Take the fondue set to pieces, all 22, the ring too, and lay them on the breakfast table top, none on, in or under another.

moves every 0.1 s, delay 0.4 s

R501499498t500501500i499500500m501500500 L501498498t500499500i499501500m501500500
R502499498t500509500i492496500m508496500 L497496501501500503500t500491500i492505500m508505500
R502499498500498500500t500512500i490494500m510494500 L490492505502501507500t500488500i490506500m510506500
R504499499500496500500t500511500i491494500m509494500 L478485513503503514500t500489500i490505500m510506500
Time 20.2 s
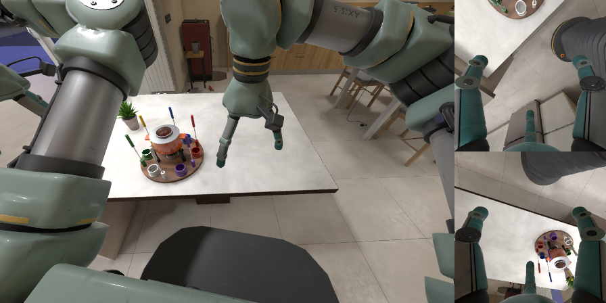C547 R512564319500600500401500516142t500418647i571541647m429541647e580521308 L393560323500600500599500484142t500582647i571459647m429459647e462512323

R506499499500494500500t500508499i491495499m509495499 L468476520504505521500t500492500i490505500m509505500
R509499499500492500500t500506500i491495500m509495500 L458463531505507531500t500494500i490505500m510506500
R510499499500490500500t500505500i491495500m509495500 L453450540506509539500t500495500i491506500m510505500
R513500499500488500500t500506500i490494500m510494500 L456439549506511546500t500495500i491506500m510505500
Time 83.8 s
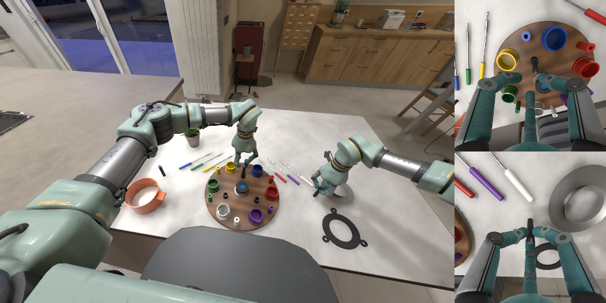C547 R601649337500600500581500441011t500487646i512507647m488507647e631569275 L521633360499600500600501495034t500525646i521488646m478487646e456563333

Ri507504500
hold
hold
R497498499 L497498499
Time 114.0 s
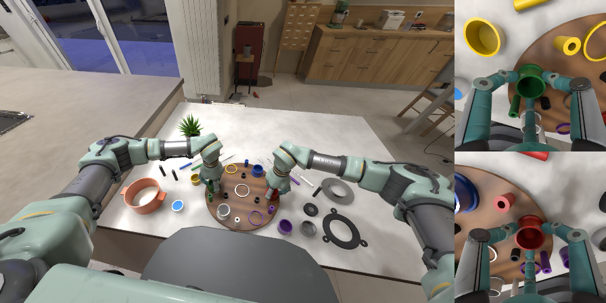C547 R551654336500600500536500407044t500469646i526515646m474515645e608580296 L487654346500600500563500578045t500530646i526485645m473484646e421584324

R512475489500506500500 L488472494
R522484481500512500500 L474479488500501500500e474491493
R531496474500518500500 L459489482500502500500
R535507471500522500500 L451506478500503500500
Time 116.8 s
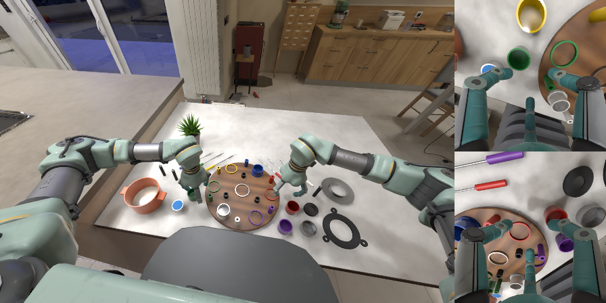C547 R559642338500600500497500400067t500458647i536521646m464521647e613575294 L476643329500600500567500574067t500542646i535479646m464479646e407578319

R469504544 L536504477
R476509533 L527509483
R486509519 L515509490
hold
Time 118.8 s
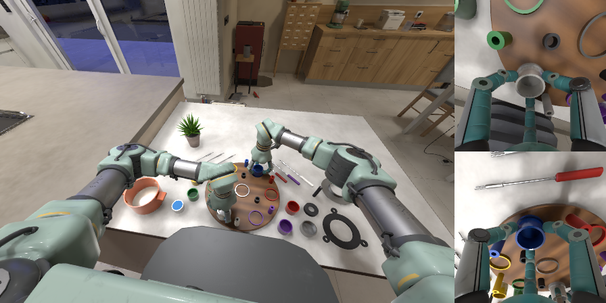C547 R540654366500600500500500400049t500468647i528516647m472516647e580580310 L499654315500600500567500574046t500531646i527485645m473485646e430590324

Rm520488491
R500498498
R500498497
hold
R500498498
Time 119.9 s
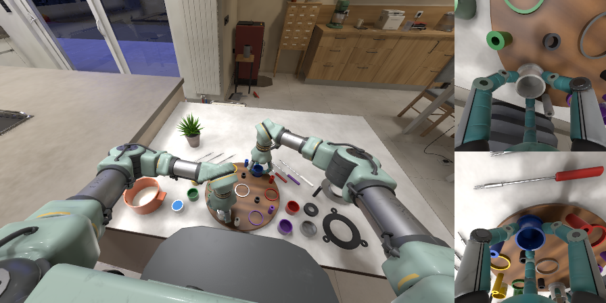C547 R540654366500600500500500400043t500471646i525515646m474515646e581580309 L499654315500600500567500574044t500530646i526485645m474485646e430590324

R529461478500504500500e540483489 L481477498500493500500
R541472469500506500500 L467484499500489500500
R551488462500507500500 L457494499500485500500
R553499461500508500500 L454501499500483500500i483511492m518511492
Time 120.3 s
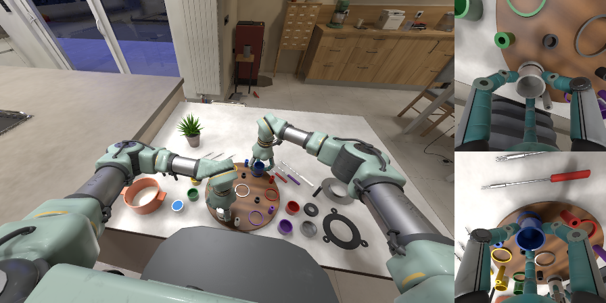C547 R542644364500600500499500400043t500471646i525515646m474515646e586574309 L498647315500600500566500575044t500530646i526485646m474485646e429586325

R553511461499508500500 L455509499500482500500
R550520463499508500500 L458515500500482501500
R545532466499507500500 L465524499500484501500
R538539472500506500500 L474528499500487501500
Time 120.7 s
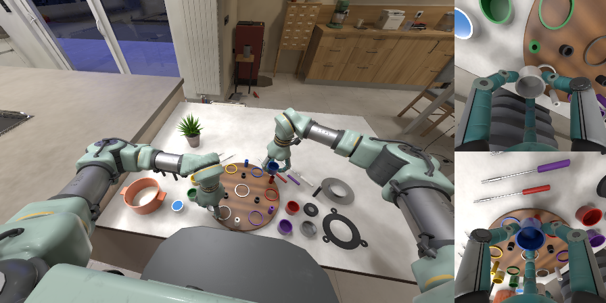C547 R557637353500600501491501400043t500471646i525515646m474515646e605572301 L485644315500600500553500585044t500530646i526485646m474485646e415584321

R526540481500504500500 L484527499500491500500
R514536489500503500500t500512496i485491494m516492493 L493522500t500489497i487508495m514508495
R505525496t500504499i495497499m506497499 L498515500t500496499i495503499m505503499
R501516498t500499500i501500500m499500500 L500509500500499500500t500501500i501500500m499500500
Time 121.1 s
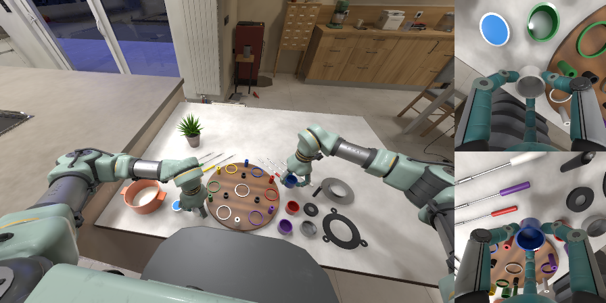C547 R574647341500600500482500402043t500471646i525515646m474515646e619577288 L472652315500600500535500594044t500530646i526485645m474486646e403588313

Rt500498500i502501500m498501500 Lt500502500i502499500m498499500
Rt500497500i502502500m497501500 Lt500503500i503498500m498498500
R499499499t500496500i503502500m497502500 L499500498t500504500i503498500m497498500
Rt500493500i506504500m494504500 Lt500506500i506497500m494496500
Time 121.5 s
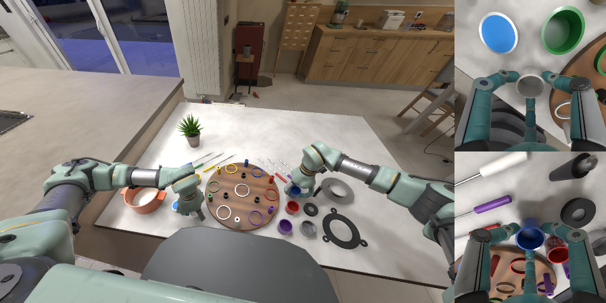C547 R578658339500600500479500402044t500470646i526515646m474515647e620582284 L470658316500600500531500595045t500531646i526485646m473485646e401591310

Rt500494500 Lt500505500i505497500
Ri504502500
Rt500498500i502501500m498501500 Lt500502500
R500499499
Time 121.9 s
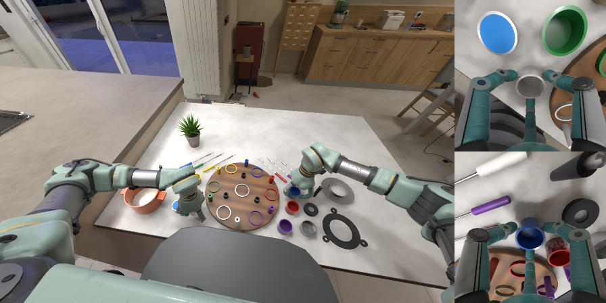C547 R577659339500600500479500402054t500465646i530518646m469518647e620583284 L470659316500600500531500595055t500536646i530483646m469483646e401592310

Li501499501
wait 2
R500489499 L500489499
R500478499 L500477499
R500463500 L500463500
R500454499 L500454501
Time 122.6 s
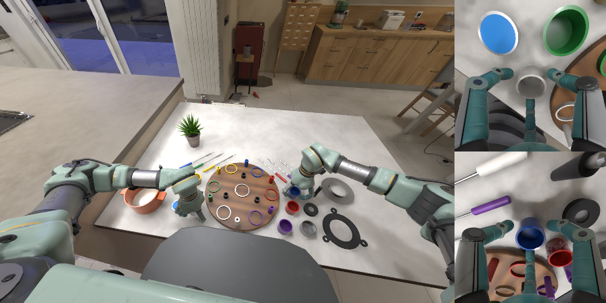C547 R578659339500600500479500402063t500460646i534520646m466520647e620583284 L470659315500600500531500595064t500540646i535480647m466480646e401592310

R499449499 L501450502
R499449499 L501450503
R500457499 L501458504
R500467499 L500467504
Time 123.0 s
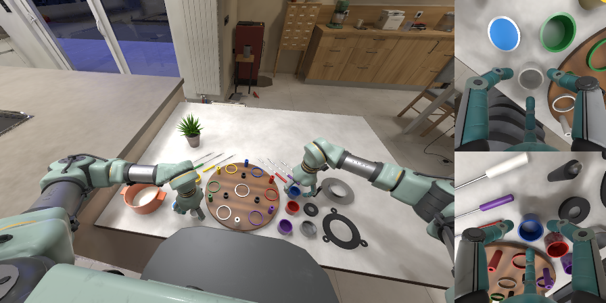C547 R578649339500600501479501402063t500460646i534520646m466520647e622578285 L470649316500600500531500595064t500540646i535480647m466480646e400586312

R500481499 L500481502
hold
R500497499 L500497499
hold
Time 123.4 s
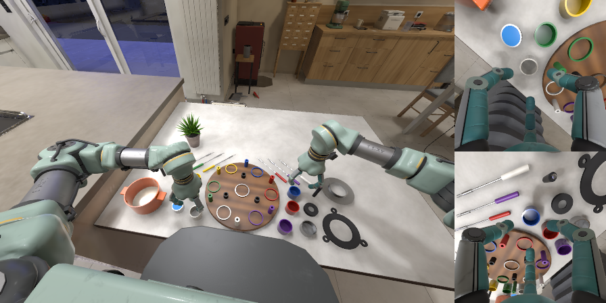C547 R578634339500600501479501402063t500460646i534520646m466520647e624569286 L470634317500600500531500595064t500540646i535480647m466480646e401577316

hold
L500499499
hold
hold
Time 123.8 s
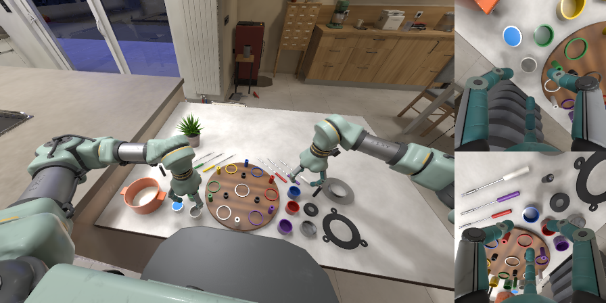C547 R578632339500600500479500402063t500460646i534520646m466520647e624568286 L470631318500600500531500595064t500540646i535480647m466480646e401576316

hold
hold
hold
hold
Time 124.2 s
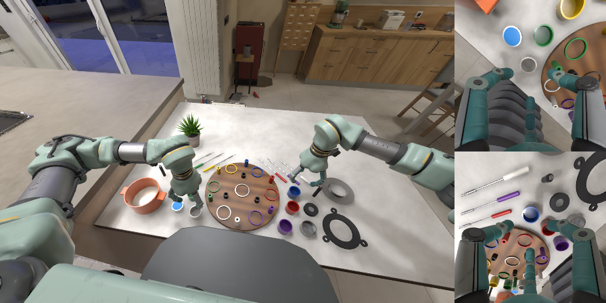C547 R578632339500600500479500402063t500460646i534520646m466520647e624568286 L470631318500600500531500595064t500540646i535480647m466480646e401576316

hold
hold
hold
hold
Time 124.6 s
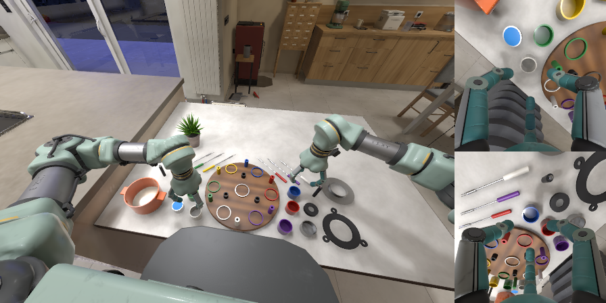C547 R578632339500600500479500402063t500460646i534520646m466520647e624568286 L470631318500600500531500595064t500540646i535480647m466480646e401576316

done
